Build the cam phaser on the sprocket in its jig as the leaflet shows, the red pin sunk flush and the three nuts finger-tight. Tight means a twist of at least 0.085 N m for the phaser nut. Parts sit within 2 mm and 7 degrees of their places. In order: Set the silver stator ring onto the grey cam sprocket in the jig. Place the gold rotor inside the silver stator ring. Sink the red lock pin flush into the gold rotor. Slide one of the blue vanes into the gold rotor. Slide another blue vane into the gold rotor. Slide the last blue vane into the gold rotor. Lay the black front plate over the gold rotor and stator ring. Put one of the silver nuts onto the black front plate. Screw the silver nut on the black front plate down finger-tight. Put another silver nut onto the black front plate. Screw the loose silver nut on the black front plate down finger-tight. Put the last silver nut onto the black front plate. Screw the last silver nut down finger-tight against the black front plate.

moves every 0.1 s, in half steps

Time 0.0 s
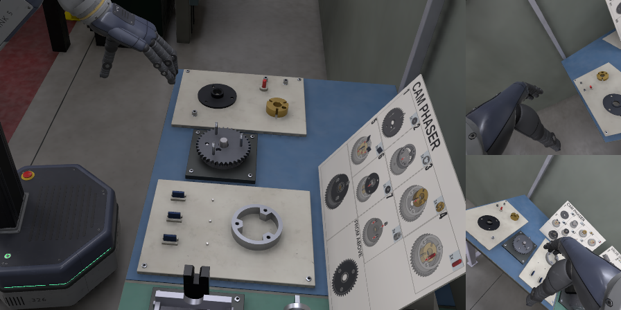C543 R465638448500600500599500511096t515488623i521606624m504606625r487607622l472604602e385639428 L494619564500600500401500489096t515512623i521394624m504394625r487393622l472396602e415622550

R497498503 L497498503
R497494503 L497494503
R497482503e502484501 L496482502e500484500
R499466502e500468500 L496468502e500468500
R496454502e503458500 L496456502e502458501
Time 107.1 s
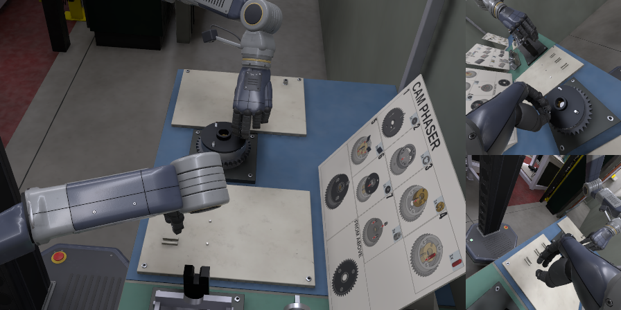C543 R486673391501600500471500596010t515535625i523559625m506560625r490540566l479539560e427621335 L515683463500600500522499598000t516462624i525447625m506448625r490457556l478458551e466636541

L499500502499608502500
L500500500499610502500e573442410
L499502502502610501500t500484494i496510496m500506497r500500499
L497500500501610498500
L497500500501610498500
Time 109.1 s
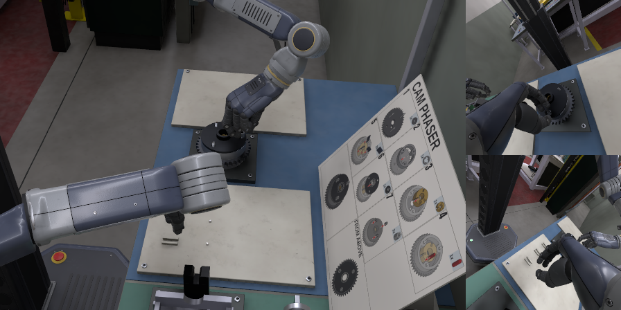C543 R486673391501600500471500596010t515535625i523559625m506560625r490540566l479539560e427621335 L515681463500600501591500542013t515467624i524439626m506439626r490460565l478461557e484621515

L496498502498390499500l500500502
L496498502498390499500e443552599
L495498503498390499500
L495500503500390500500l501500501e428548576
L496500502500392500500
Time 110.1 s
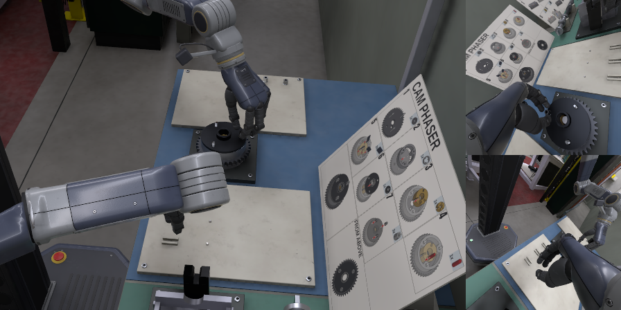C543 R486673391501600500471500596010t515535625i523559625m506560625r490540566l479539560e427621335 L514681463499600500425499566013t515467624i524439626m506439626r490460566l479461559e452646544

L498500499501398498500
L498500499501394498500e504534429
L497500500503390500500
L499502502502390501500t500496500i500506500m500506500e541502414
L497502500502390501500
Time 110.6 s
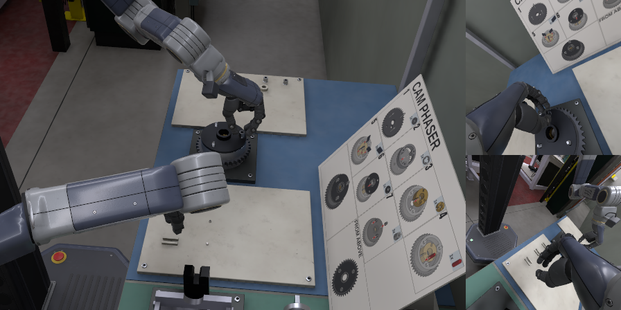C543 R486673391501600500471500596010t515535625i523559625m506560625r490540566l479539560e428621335 L515681463500600498405499470009t515466624i524442626m507442626r490460566l479461559e454654525

L497502500503400500500t500496500i500506499
L494508500504442501500t500496500i500507499m500506499
L496512502t501500500i500503500m500501500
L495510503502498501500t501494498i499503499m499504498r500500499l500500499
L495508503502510501500t501492497i499501499r500500498l500500498
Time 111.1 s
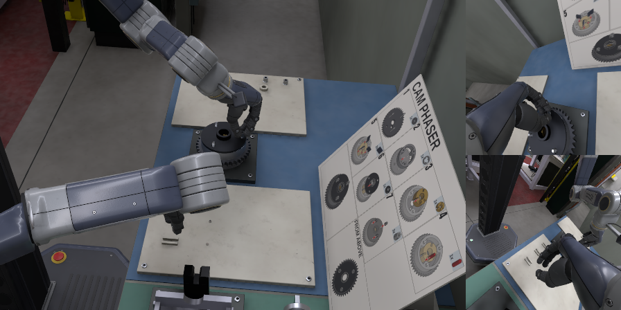C543 R486673391501600500471500596010t515535625i523559625m506560625r490540566l479539560e427621335 L515682463501600500421500438003t516464624i524447625m506445626r490460565l479461559e459653513

L496506502500552503500t500491497m500505498r500500497l500500497e485506545
L497506503500592503500t499491497i499503498r500500497
L496504505502608501500t499490497i499504498m500505498r500500497l500500498e455508588
L495504503500610500500t499488496r500500497l500499498
L497504503499612502500t499488496i498505498m499506497l501499498e476482582
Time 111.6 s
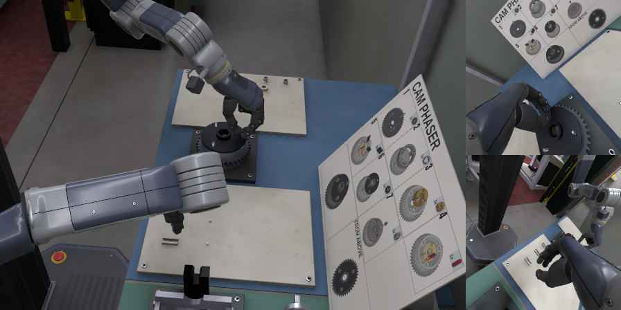C543 R486673391501600500471500596010t515535625i523559625m506560625r490540566l479539560e427621335 L514683463500600500402500521002t515463624i524447625m506445625r490460561l479460555e450654531

L497504503500612500500t500487496i498506498m500507497r500499498l501499498
L497504503500606500500t500486495i498507498r500499498l500499498
L497504503499602502500
L497504503499600502500t500485494i498508497m499508496r499499498l500499498
L497504503500598500500
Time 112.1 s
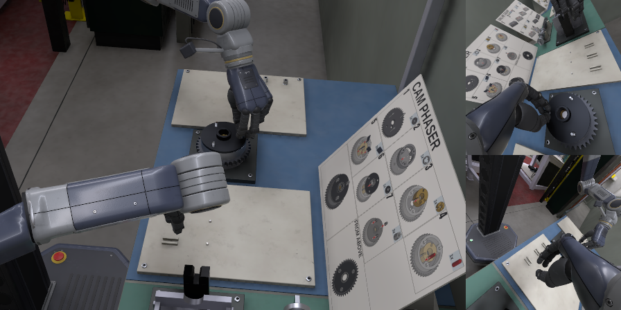C543 R486673391501600500471500596010t515535625i523559625m506560625r490540566l479539560e428621335 L514683463500600501463499593001t515462624i524447625m506445625r490458558l479459552e456641547

L497504503500598500500
L500504503499602502500r500499498l500500499
L500504503499606502500
L499502502499610502500e573450426
L497502500499612502500
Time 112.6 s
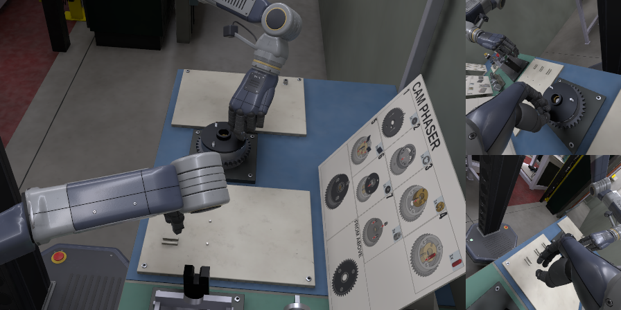C543 R486673391501600500471500596010t515535625i523559625m506560625r490540566l479539560e427621335 L515683463500600501557500582000t515461623i524447625m505446625r490457556l478458551e474630535

L497502500499612502500
L497502500499610502500e547450389
L496502499500610500500
L496502499498612499500
L494502500499612502500
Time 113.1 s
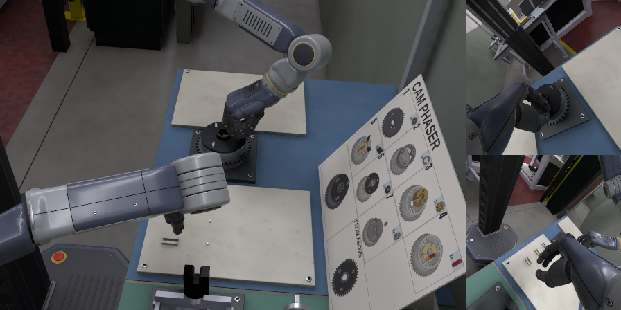C543 R486673391501600500471500596010t515535625i523559625m506560625r490540566l479539560e427621335 L515683463501600500600499491000t515462623i523447625m505446625r490457556l478458551e486618508

L494496500500586503500t500493498i499504499m500504499e503472439
L496488502502542501500t500499500i500499500m500499500
L496486502t500501500i500498500m500498500
Lt500502500i500497500m500497500
Lt500503500i500497500m500496500
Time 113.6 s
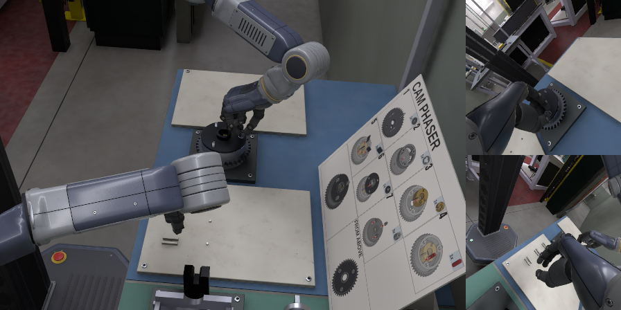C543 R486673391501600500471500596010t515535625i523559625m506560625r490540566l479539560e427621335 L515681463500600501593500463005t515464624i523445625m505444625r490457556l478458551e487614501

Li500494500m500495500r500500503l500500502
Lm501496500r500501504l500501503
L497500500497474500500t500501500r500502507l501503504
L497500503498430499500t501501500l501502505
L498500506500402500500r500500504l500500503
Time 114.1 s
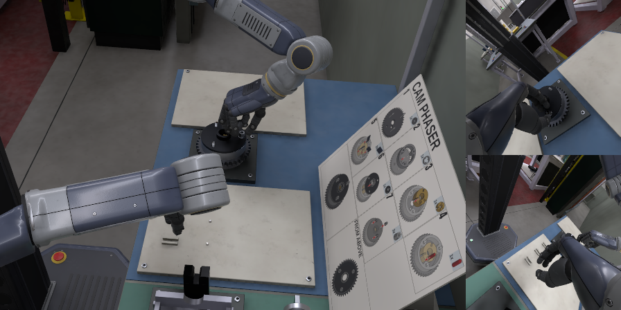C543 R486673391501600500471500596010t515535625i523559625m506560625r490540566l479539560e427621335 L515681462500600500600500498012t515466624i523439625m506439625r490460563l479461556e486616505

L498498506500394500500r500500502l500500503e484532587
L496498505500392500500r500500502
L496500502498390499500t500501501e462544605
L497500503498390499500r500500502l500500501
L497498503498392499500e438546592
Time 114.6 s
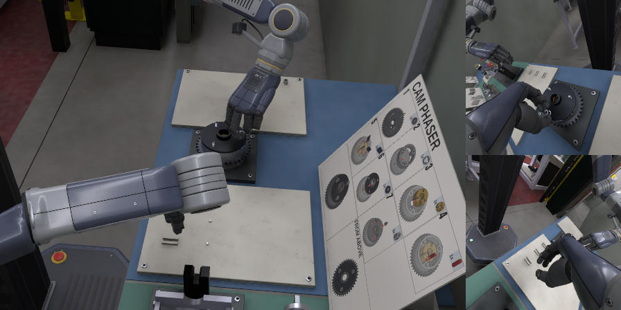C543 R486673391501600500471500596010t515535625i523559625m506560625r490540566l479539560e427621335 L515682463500600501552499585014t515468625i523439625m506439625r490459566l478461559e477627532

L496498502498392499500
L496500502500394500500
L497500500500398500500e441532549
L496500499498404499500
L496500499498410499500
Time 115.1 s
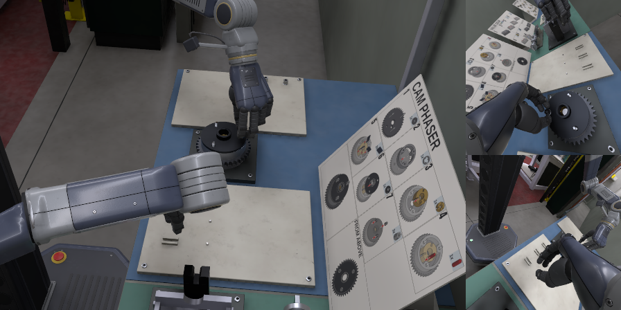C543 R486673391501600500471500596010t515535625i523559625m506560625r490540566l479539560e427621335 L514682463500600501459499591014t515468625i523439625m506439625r490459566l478461559e460638548

L496498499500410500500
L497498497500410500500
L498500499500404500500
L499500502500396500500
L499500502503392500500e512532420
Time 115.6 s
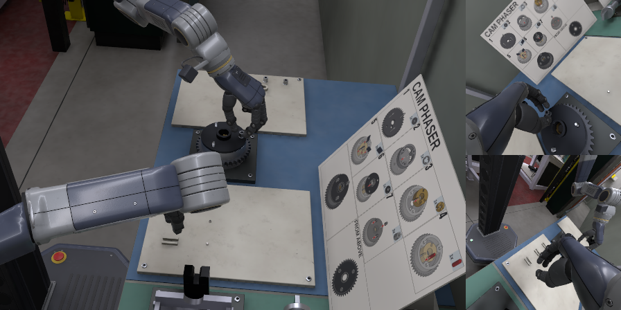C543 R486673391501600500471500596010t515535625i523559625m506560625r490540566l479539560e427621335 L514681463499600499402500522014t515468625i523439625m506439625r490459566l478461559e452650538

L499502502503390500500t500498500m500501500
L499502502503390500500t500494500i500504500m500505500e543502405
L497502500503390503500
L497504500503420500500t500494500i500504500m500505500
L494510500503464500500t500499499i500504500m500505500
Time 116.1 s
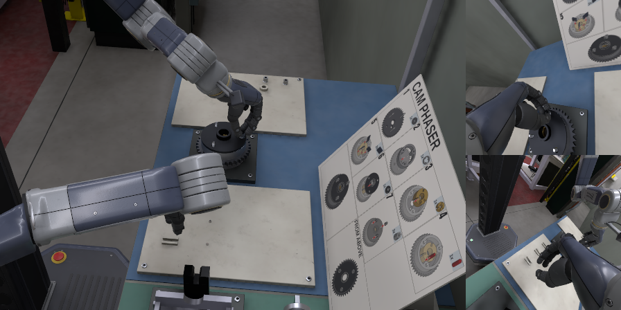C543 R486673391501600500471500596010t515535625i523559625m506560625r490540566l479539560e428621335 L515682462501600499421500439004t515463625i523443625m506444626r490459566l478461559e461652516

L495510503i500504500m501500500
L497510503i500505500m500500499
L499506502502530501500t500495499i500501500m500503499e496500526
L499502502502576501500t501488497i499503498m499506498r500500498l501500499
L496502505500602503500t501485495i499503497m500508497r500500497l501500497e460508588
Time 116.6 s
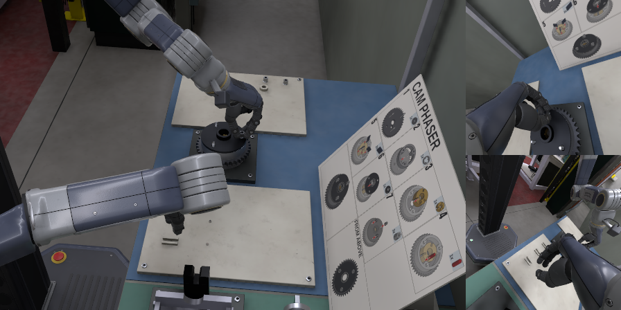C543 R486673391501600500471500596010t515535625i523559625m506560625r490540566l479539560e427621335 L514683462500600500404500471003t516463625i524446625m506445626r490459565l479461559e458653521

L495502503499608502500t501484495i499504498
L497500503500608500500t500484494i499506498m500508496r500500497e472484587
L499500502498610499500t500483494i498507498m499509496r500500497l501499498
L499502502497604500500m499510495l501499498e509450575
L497502503499596502500r500500497l500500498
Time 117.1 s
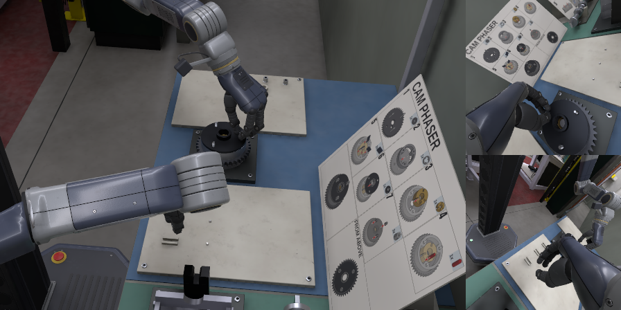C543 R486673391501600500471500596010t515535625i523559625m506560625r490540566l479539560e427621335 L514683463500600500425500566002t516462624i524446625m506444626r490459561l479460555e453646544

L497502503499592502500l500500498
L497502503499590502500r500500497l500500498
L499502502500590500500
L499502502502596501500r500499498l500499498
L499500502500602503500
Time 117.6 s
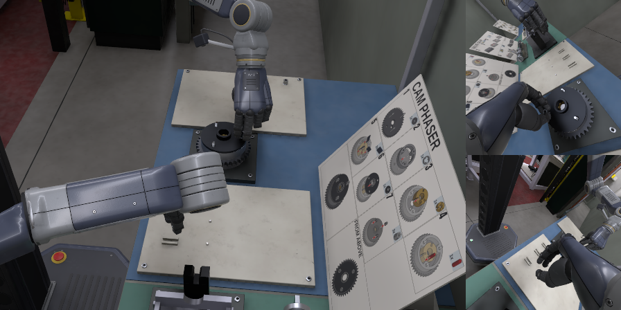C543 R486673391501600500471500596010t515535625i523559625m506560625r490540566l479539560e427621335 L515683463500600501504499600002t516462624i524445625m506444626r490459558l479459552e465633546

L499500502499606502500
L497500500499608502500r499499499l500499499
L497500500502610501500e567450402
L497500500502610501500
L497500500502610501500t499484494r500499499
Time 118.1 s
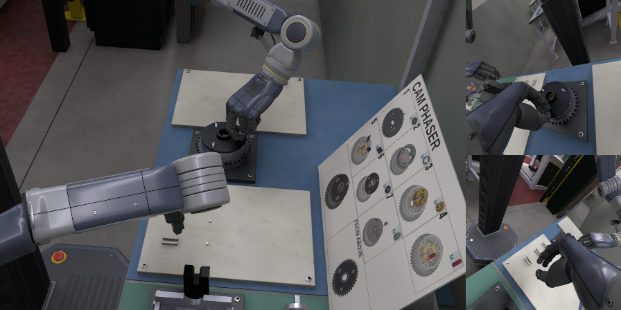C543 R486673391501600500471500596010t515535625i523559625m506560625r490540566l479539560e427621335 L515683463500600499588500548002t516462624i524445625m506444626r490458557l478458551e482622524

L494500500502610501500
L494500500500610500500e519460394
L494500500501608498500t500485494m499509496
L494494500503576500500t500493498i499503499m500504499
L496486502502532501500t501500500i500499500m500499500
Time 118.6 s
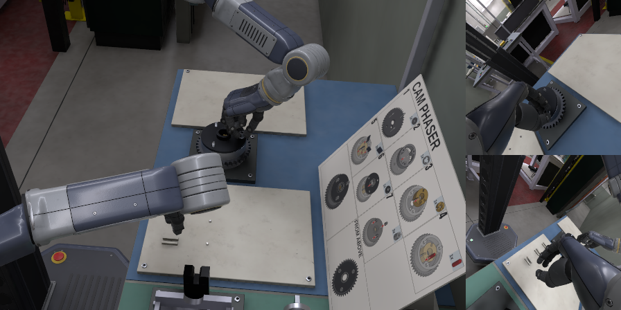C543 R486673391501600500471500596010t515535625i523559625m506560625r490540566l479539560e427621335 L515683463500600499593500464003t516463625i523445625m506444626r490457556l478458551e487614501

L496486502t500501500i500498500m500497500
Lt500502500i500497500m500496500
L496496502t500504500i500496500m500496500
Li500496500
Lt499502500i500497500r500502504l500501504
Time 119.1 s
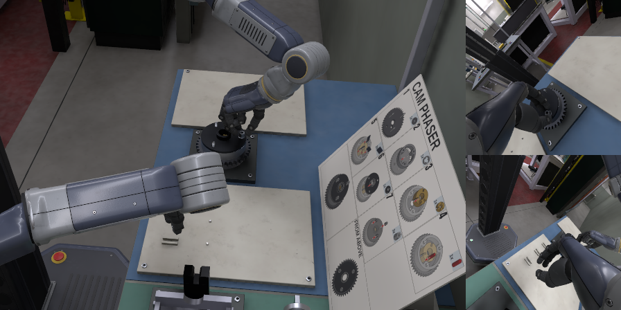C543 R486673391501600500471500596010t515535625i523559625m506560625r490540566l479539560e427621335 L515682462500600500593500464012t516467625i524441625m506439626r490457556l478458551e487613501

L496498502501498498500r500501504l500501503
L497498503501462498500i500499500r500500505l501502506
L497500503500418500500r500501505l500500503
L498500506499396502500r500501505l500500503e492526576
L498500506500392500500r500502503l500500502
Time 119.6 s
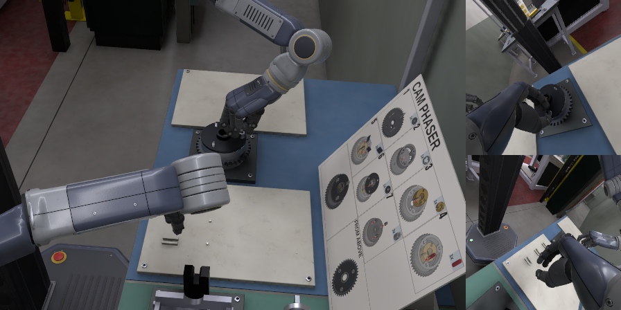C543 R486673391501600500471500596010t515535625i523559625m506560625r490540566l479539560e427621335 L515682463500600501597500524013t515467625i524439625m506439626r490460564l478460557e486617511

L496498505500392500500r500500502e471538605
L497498503498392499500
L496498502498390499500l500500501e447544603
L496498502498390499500r500500501
L496498502498394499500e434538578
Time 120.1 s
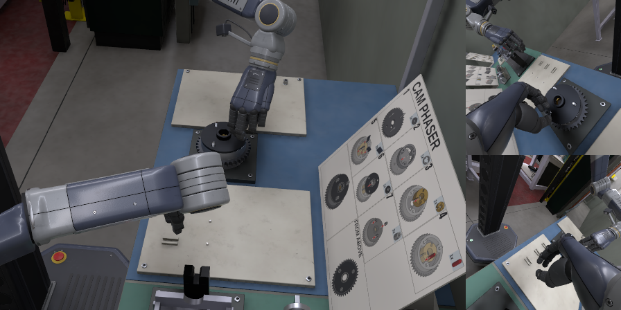C543 R486673391501600500471500596010t515535625i523559625m506560625r490540566l479539560e427621335 L515682463500600501527499596013t515467625i524439625m506439626r490460566l478460559e473629539

L496500502500396500500
L496500502500400500500l501501501e437544538
L496500499498406499500
L497498497498408499500e453544502
L496498499500410500500
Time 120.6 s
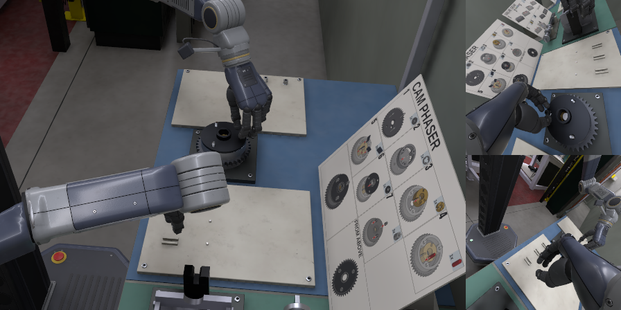C543 R486673391501600500471500596010t515535625i523559625m506560625r490540566l479539560e427621335 L514681463499600500440500580013t515467625i524439625m506439626r490460566l479461560e457640548

L497500500500408500500
L500500500500402500500
L498500499503396500500
L497502500503392500500e520528416
L497502500503390500500t500496499i500503500m500504499
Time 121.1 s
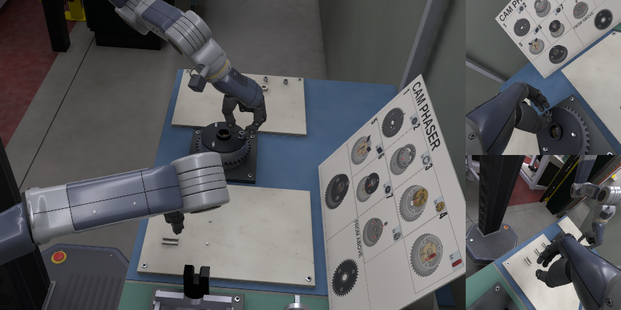C543 R486673391501600500471500596010t515535625i523559625m506560625r490540566l479539560e427621335 L515681463500600499400500495013t515467625i524439625m506439626r490460566l479461560e453652533

R499498502 L499502502503390500500t500494499i500504500m500506499e545498404
L496502502502396501500t500495500i500504500m500506500
L496506502502432501500t500497500i500505500m500505500
L494512500504474501500t500502500i500505500m500505500
L496510502i500505500m500500499
